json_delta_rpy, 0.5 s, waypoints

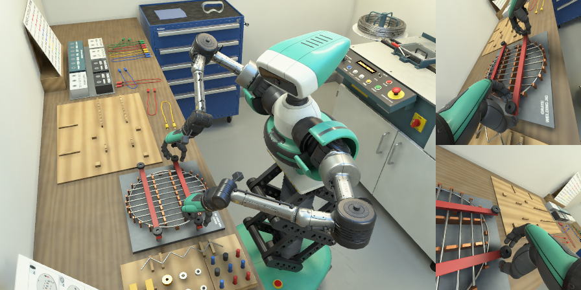R 465 -143 64, 1 0 -100, 76 -65 0, 37, tips 14 21 124, 24 73 125, 6 73 125, -10 40 59, -22 40 54. L 474 176 65, 0 0 -100, -57 82 0, 38, tips 15 -20 125, 24 -73 125, 6 -73 126, -10 -41 58, -22 -40 52. Base. Camera 689 890 965, -28 -73 -63, -94 35 1

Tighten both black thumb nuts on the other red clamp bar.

{"right": {"position": {"x": 1.0, "y": -1.1, "z": 0.5}, "rotation": {"roll": -0.1, "pitch": 0.4, "yaw": 53.3}, "grip": 0.41, "thumb": {"thumb_x": 0.1, "thumb_y": -1.3, "thumb_z": 0.0}, "index": {"index_x": 0.0, "index_y": 0.6, "index_z": 0.0}, "middle": {"middle_x": 0.0, "middle_y": 1.0, "middle_z": 0.0}, "ring": {"ring_x": 0.0, "ring_y": 0.4, "ring_z": 5.3}, "little": {"little_x": 0.4, "little_y": -0.8, "little_z": 4.8}}, "left": {"position": {"x": 0.4, "y": -0.9, "z": 0.4}, "rotation": {"roll": 0.0, "pitch": 0.0, "yaw": 53.7}, "grip": 0.41, "thumb": {"thumb_x": 0.1, "thumb_y": 1.1, "thumb_z": 0.0}, "index": {"index_x": 0.0, "index_y": -0.8, "index_z": 0.0}, "middle": {"middle_x": 0.0, "middle_y": -0.8, "middle_z": 0.0}, "ring": {"ring_x": 0.0, "ring_y": -0.6, "ring_z": 6.8}, "little": {"little_x": 0.0, "little_y": 1.3, "little_z": 6.7}}, "base": {"forward": 0.1, "left": 0.1, "turn_left": 0.0}}
